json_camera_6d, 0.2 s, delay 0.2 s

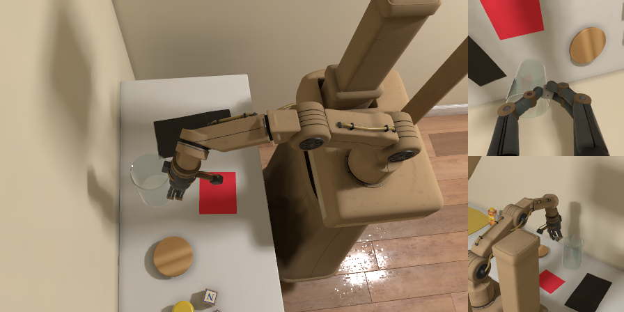R -140 75 899, -29 43 86, -11 88 -47, 7, tips 0 -11 121, 10 7 121, -10 13 123. Camera 1835, 6 -41 -91
{"arm": {"position": [-0.140, 0.075, 0.899], "rotation": [0.951, 0.227, 0.208, -0.105, 0.876, -0.471], "gripper": 0.007, "thumb": [0.000, -0.011, 0.121], "index": [0.010, 0.007, 0.121], "middle": [-0.010, 0.013, 0.123]}}

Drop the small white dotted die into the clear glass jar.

{"arm": {"position": [-0.207, 0.023, 0.899], "rotation": [0.857, 0.201, 0.475, 0.016, 0.910, -0.414], "gripper": 0.000, "thumb": [0.000, -0.004, 0.118], "index": [0.010, 0.005, 0.120], "middle": [-0.010, 0.002, 0.119]}}
